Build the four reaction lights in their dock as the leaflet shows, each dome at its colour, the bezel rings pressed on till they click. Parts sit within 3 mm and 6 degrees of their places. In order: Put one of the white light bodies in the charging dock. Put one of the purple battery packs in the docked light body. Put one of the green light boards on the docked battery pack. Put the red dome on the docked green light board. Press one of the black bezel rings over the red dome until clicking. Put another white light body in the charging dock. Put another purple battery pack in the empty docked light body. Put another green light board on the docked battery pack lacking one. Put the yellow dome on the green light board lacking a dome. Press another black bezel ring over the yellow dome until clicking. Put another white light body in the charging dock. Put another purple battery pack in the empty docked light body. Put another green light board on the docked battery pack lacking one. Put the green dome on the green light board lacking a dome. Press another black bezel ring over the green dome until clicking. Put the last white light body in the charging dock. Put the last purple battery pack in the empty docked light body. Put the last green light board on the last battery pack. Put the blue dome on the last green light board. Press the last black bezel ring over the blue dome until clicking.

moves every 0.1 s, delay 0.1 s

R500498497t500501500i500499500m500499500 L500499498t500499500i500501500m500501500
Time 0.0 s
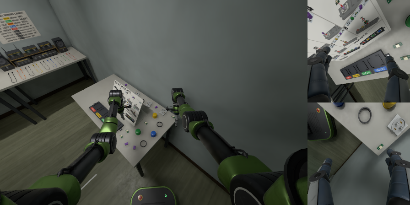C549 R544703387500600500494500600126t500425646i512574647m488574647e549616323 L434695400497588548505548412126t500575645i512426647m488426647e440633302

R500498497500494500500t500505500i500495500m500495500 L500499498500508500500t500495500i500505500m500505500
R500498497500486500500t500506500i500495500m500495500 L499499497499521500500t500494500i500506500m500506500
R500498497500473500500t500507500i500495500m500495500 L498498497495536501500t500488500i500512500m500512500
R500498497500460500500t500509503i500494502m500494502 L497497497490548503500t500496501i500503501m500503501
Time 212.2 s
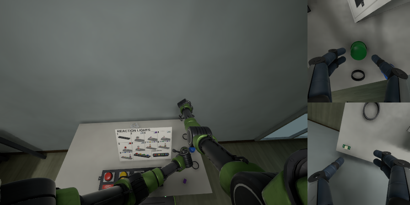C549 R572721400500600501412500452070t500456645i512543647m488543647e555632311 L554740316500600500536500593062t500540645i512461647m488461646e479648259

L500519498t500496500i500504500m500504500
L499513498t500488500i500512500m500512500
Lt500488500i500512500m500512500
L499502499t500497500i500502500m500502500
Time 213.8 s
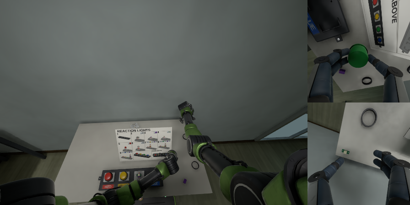C549 R573721392501600501412501452070t500456645i512543647m488543647e555639302 L526729306501600500531499595039t500528645i512472646m488472646e452657244

R506530428 L417494470500495501500
R504542439 L416497470500494501500
R503549456 L415500470500494500500
R502547474 L418502472500495500500
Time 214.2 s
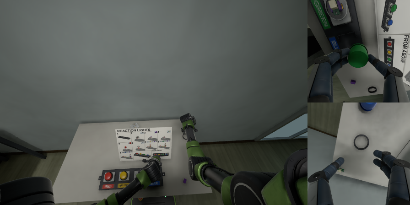C549 R575731371500600501412501452070t500456645i512543647m488543647e555651281 L499727297500600500525500597039t500528645i512472646m488472646e430656230

R501541486 L423503474500495500500
R500527494 L442508480
R500514497 L462515486
L481515492
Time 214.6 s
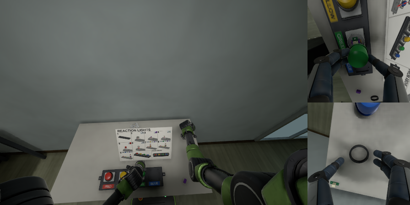C549 R575743367501600500412501452070t500456645i512543647m488543647e556651279 L478729290501600500521500598039t500528645i512472646m488472646e418649211

L491510495
R501500499
hold
hold
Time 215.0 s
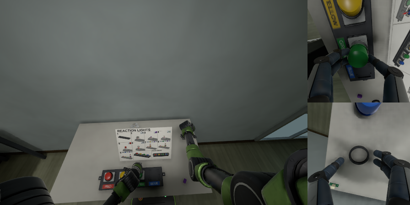C549 R575745366500600500412501452070t500456645i512543647m488543647e556651280 L473733288501600500520500598039t500528645i512472646m488472646e417648208

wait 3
R500500500 L501499499
R501500500
L501500500
L501500500
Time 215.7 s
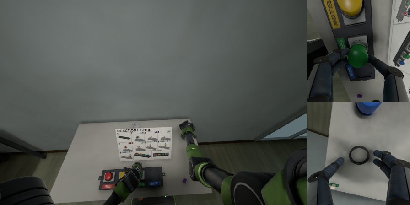C549 R575745367501600500412501452070t500456645i512543647m488543647e556651280 L473732288501600500520500598039t500528645i512472646m488472646e417648208

hold
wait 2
L499503500500500501500
L499506501499500502500
L499506501
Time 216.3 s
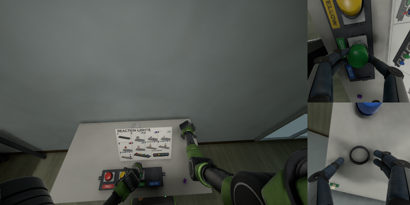C549 R576745367501600500412501452070t500456645i512543647m488543647e556651280 L473733288500600500520500598039t500528645i512472646m488472646e418648208

hold
hold
hold
hold
L500509499
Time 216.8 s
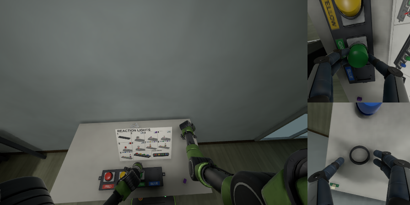C549 R576745367500600500412501452070t500456645i512543647m488543647e556651280 L473734289499600499520501598039t500528645i512472646m488472646e419648209

L500517499
L500516499
hold
L500504499
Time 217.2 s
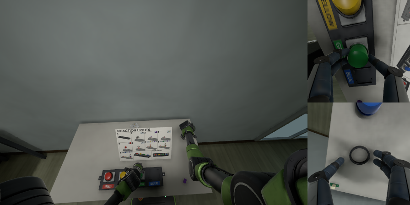C549 R576745367501600500412501452070t500456645i512543647m488543647e556651280 L473739289499600499520501598039t500528645i512472646m488472646e419649210

L500501499
hold
hold
R498510500 L500500499t500495499i500505499m500505499
R498519502499500501500t500504500i500496500m500496500 L501501499t500499500i500501500m500501500
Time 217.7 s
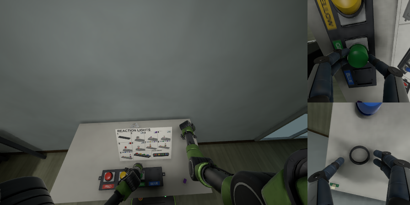C549 R576745367501600500412501452070t500456645i512543647m488543647e556651280 L473739289499600499520501598039t500528645i512472646m488472646e420649210

R498518502t500512500i500488500m500488500 Lt500501500i500498500m500498500
Rt500512500i500488500 L500501500t500503500i500497500m500497500
Rt500502500i500498500m500498500 Lt500504500i500496500m500496500
Rt500509498i500493499m500494499 Lt500508500i500493500m500493500
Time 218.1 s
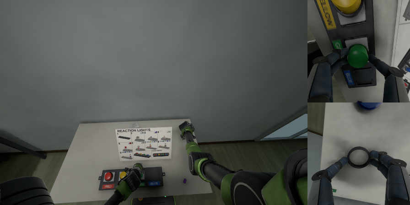C549 R575750367500600499412499452052t500465646i512534647m488534647e556649285 L473740289499600499520501598044t500530645i512469647m488469646e420649210

Rt500517496i500487497m500488497 Lm500495500
R499498498t500522494i500482496m500484496 L500497499i500496500m500496500
R498485497 L498484499500498500500
R496469493t500521495i500481496m500483497 L493471500500495500500t500503500i500498500m500497500
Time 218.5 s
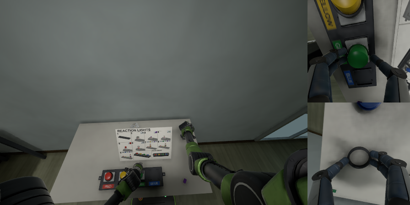C549 R575750367500600499412499452049t500467645i512534646m488533646e556649285 L473739289499600499520501598056t500537645i512463647m488464646e420649210

R489452479500496500500 L478467503500484500500
R481444462500493500500 L462472506500472500500t500504500i500496500m500496500
R472450443500489500500 L450482510500463500500t500504500i500496500m500496500
R466462429500486500500 L445490512500458501500i500496500
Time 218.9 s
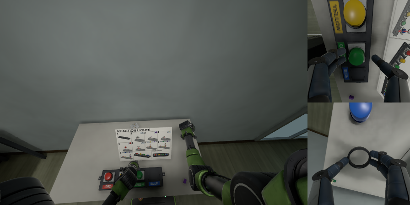C549 R571736360500600500415500448049t500467645i512534646m488533646e555654271 L465730290500600498501502600063t500540645i512461647m488461646e420647205

R461477422500483500500 L442496514501457501500t500505500i500495500m500495500
R458488420500482500500 L442498515501456501500
R455494421499481500500 L442499513501456501500t500506500i500494500m500494500
R453497422499480501500 L441499511500456501500t500503500i500497500m500497500
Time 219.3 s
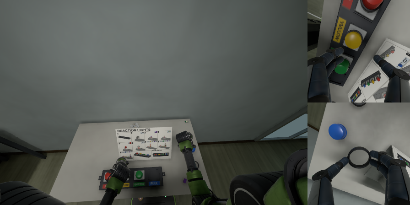C549 R559728337501600500425501434049t500467645i512534646m488533646e554657244 L447728295501600499455502589073t500545645i512456647m488456646e431648201

R450499425499478501500 L440500511500456501500t500506500i500494500m500494500
R446501427500477501500 L438500511500456501500t500503500i500497500m500496500
R441502430500476501500 L438500513500456502500t500507500i500493500m500493500
R437503432500475501500 L439500514500456502500t500503500i500497500m500497500
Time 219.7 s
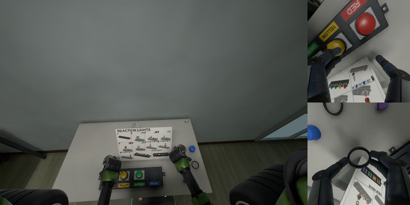C549 R542728313501600500443501418049t500467645i512534646m488533646e563654223 L428728299502600499419502558083t500551645i512451647m488450646e444650205

R433502437499473501500 L439501515500456502500t500504500i500495500m500496500
R429501443499472501500 L439501515500456501500
R423501451499470501500 L439501515500456501500i500498500
R418501459499468501500 L439500515500456501500
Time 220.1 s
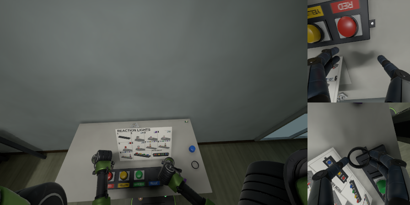C549 R520728294501600501469501405049t500467645i512534646m488533646e580651225 L408728303501600500401501513092t500555645i512445647m488446646e450654218

R413502470499466501500 L440500514500456502500
R410502482498466501500 L439500513499457502500
R413502496499468501500 L439499512499457501500
R420502506499471501500 L440498512499457501500
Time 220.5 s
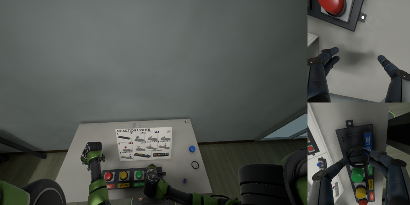C549 R493729285501600501505501400049t500467645i512534646m488533646e576654239 L390729308501600501406501465093t500555645i512445647m488446646e446657236

R438505510499477501500 L443498512499459501500
R456508510500484501500 L448498512499462501500
R476507507500491501500 L458498511500469500500
L469498508500476500500
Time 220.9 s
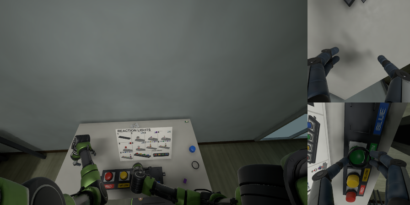C549 R475731287501600500530500404049t500467645i512534646m488533646e561657245 L372729312500600500431500428093t500555645i512445647m488446646e435656254

L482498504
L492498501500493501500
hold
hold
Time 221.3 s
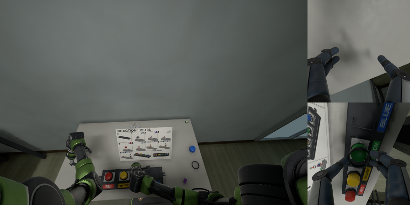C549 R473731288500600500532500405049t500467645i512534646m488533646e559657245 L366729313500600500444500417093t500555645i512445647m488446646e428653261

hold
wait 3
L502499500
hold
hold
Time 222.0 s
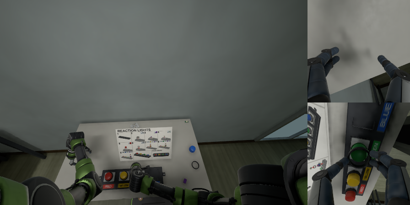C549 R473731288500600500532500405049t500467645i512534646m488533646e559657245 L365729313500600500444500417093t500555645i512445647m488446646e427653262

hold
R502504500500500499500
R503510501
R503517501
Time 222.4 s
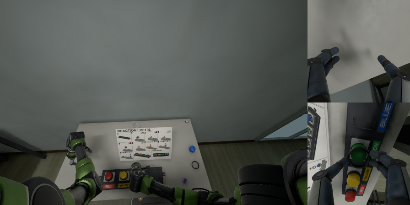C549 R473732288501600500532500405049t500467645i512534646m488533646e558657245 L366729314500600500444500417093t500555645i512445647m488446646e427653262

R503523500
R502524499
R502522499
R501515499
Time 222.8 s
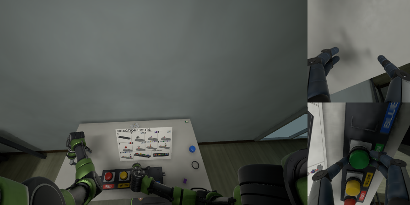C549 R473739289501600500532500405049t500467645i512534646m488533646e557657246 L366729314500600500444500417093t500555645i512445647m488446646e427653262

hold
hold
R502503499
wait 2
R503498499
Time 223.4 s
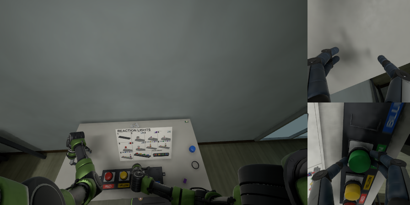C549 R473741289501600500532500405049t500467645i512534646m488533646e556657247 L366729314500600500444500417093t500555645i512445647m488446646e427653262

R503495500
R503495500
hold
R502497499
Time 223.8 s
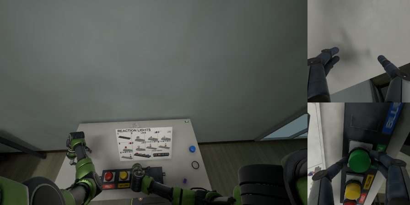C549 R473740289501600500532500405049t500467645i512534646m488533646e556657246 L366729314500600500444500417093t500555645i512445647m488446646e428653262

hold
hold
R501499499
R501500499t500511498i500490498m500491498
R501502499t500499500i500499500m500499500
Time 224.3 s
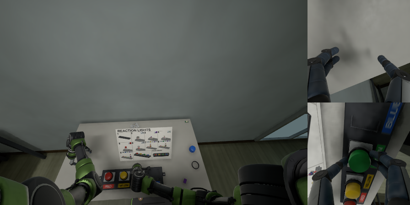C549 R473740289501600500532500405049t500467645i512534646m488533646e557657246 L366729314500600500444500417093t500555645i512445647m488446646e427653262

R501503499t500499500i500502500m500501500
R501503499t500498500i500503500m500503500
Rt500497500i500504500m500504500
Rt500495500i500504500m500505500
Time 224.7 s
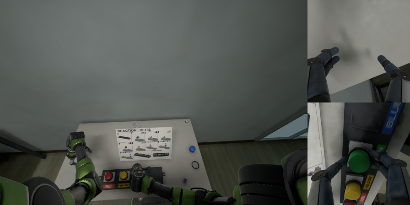C549 R473741289501600500532500405053t500464645i512535647m488535646e556657246 L366729314500600500444500417093t500555645i512445647m488446646e427653262

R500492499t500495500 L498499500500497500500
R500478499t500497500 L492498501500493500500
R506462504t500505500i500495500m500495500 L490498502500492500500
R518451513t500505500i500495500m500495500 L492498501
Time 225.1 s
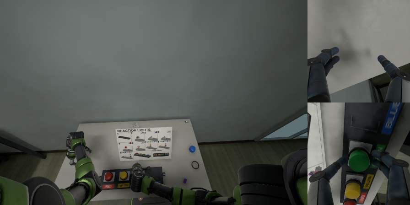C549 R473739289501600500532500405062t500459645i512539647m488539646e557657246 L365729314500600500446500416093t500555645i512445647m488446646e426653263

R532454523500501500500t500505500i500495500m500495500 L497499500
R544468530500502501500t500505500i500495500m500495500 L500499499500499500500
R545488529i500495500m500495500 L501498499
R535506521t500504500i500496500
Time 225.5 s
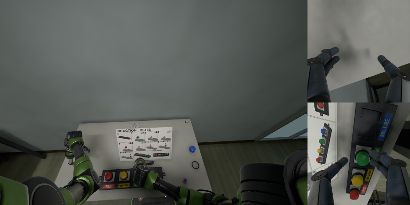C549 R481725295500600500531500405051t500465645i512533647m488533647e564657242 L363729314500600500450500413093t500555645i512445647m488446646e425652264

R521513512501501500500t500505499i500496499m500496499
R511511505t500502500i500498500m500498500
Rt500505499i500495499m500496499
Rt500499501i500500501m500500501
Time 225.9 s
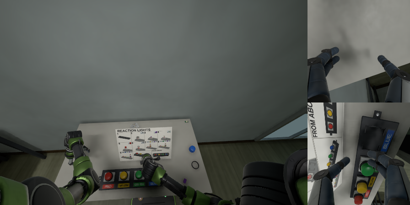C549 R489727300500600500530500404041t500470645i512529646m488529646e567656239 L362728314500600500450500413093t500555645i512445647m488446646e424652265

Rt500499501
hold
Ri500501500
hold
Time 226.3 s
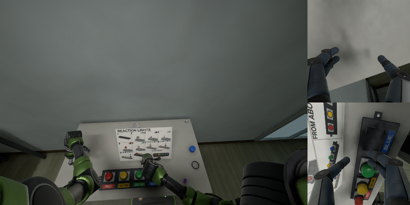C549 R490728301500600500530500404042t500470646i512529647m488529647e567656239 L362728314500600500450500413093t500555645i512445647m488446646e424652264

B500500497
B500501490
B499502479
B499503468
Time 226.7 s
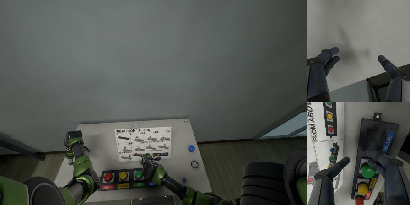C549 R490728301500600500529500404042t500470646i512529647m488529647e567656239 L363728314500600500450500413093t500555645i512445647m488446646e424652264

B499504457
B498505448
B498506440
B498506434
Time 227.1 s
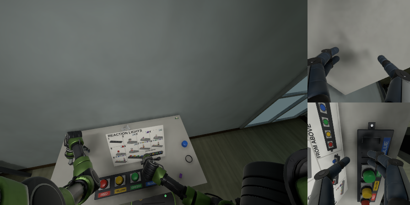C549 R490728301500600500529500404042t500470646i512529647m488529647e567656240 L363729314500600500450500413093t500555645i512445647m488446646e424652263

B498507429
B498507425
B498507422
B498507422
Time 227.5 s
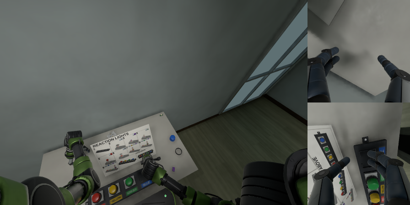C549 R490728301500600500529500404042t500470646i512529647m488529647e567656241 L363728314500600500450500413093t500555645i512445647m488446646e423652262

B497508424
B498507427
B498506432
B498506438
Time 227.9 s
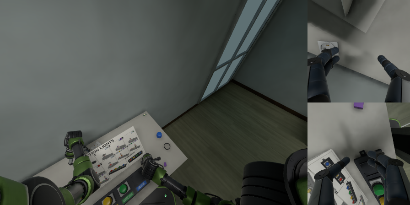C549 R490728301500600500529500404042t500470646i512529647m488529647e567656241 L363728314500600500450500413093t500555645i512445647m488446646e423652263

B498505446
B499504455
B499503465
B499503475
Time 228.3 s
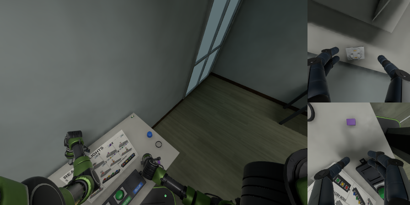C549 R490728301500600500529500404042t500470646i512529647m488529647e567656240 L363728314500600500450500413093t500555645i512445647m488446646e424652264

B499502486
hold
hold
hold
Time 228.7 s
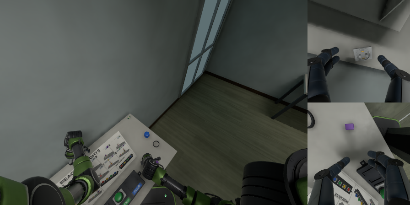C549 R490728301500600500529500404042t500470646i512529647m488529647e567656239 L363729314500600500450500413093t500555645i512445647m488446646e424652265

hold
R515501510 L495499499501496502500
R528506520500501500500 L489500499502492503500
R540520530 L483503499503489506500
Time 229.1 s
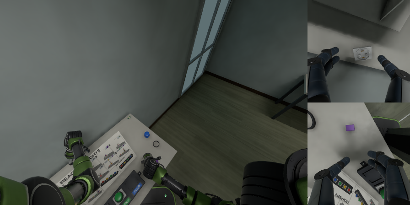C549 R492728302500600500529500404042t500470646i512529647m488529647e567656238 L362728314499600501452500412093t500555645i512445647m488446646e424652265

R543534532500502500500 L481507499504486509500
R535542525 L479515500504486509500
R522540515 L479523500503486507500
R510528507501500500500 L484527500501490505500
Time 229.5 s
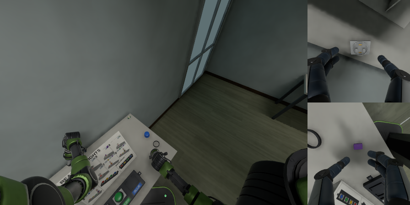C549 R504738312500600499528499404042t500470646i512529647m488529647e566656235 L355732315491599504465500406093t500555645i512445647m488446646e421650266

R504515502 L490526499500493503500
L496518498500497501500
hold
L501502499
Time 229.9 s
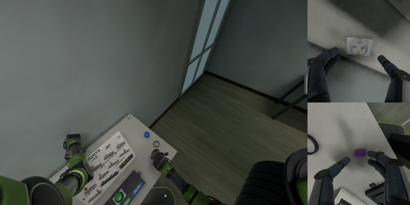C549 R505744313500600500528500404042t500470646i512529647m488529647e564656236 L352740314488599503473500404093t500555645i512445647m488446646e416647271

hold
hold
hold
L502512499
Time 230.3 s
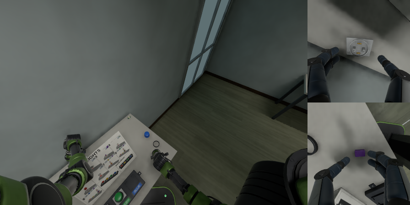C549 R505744313500600500528500404042t500470646i512529647m488529647e564656236 L351740314488599503473500404093t500555645i512445647m488446646e415647272

L504523498
L504527498
L502522499t500495500i500504500m500505500
L501514499t500487500i500511500m500512500
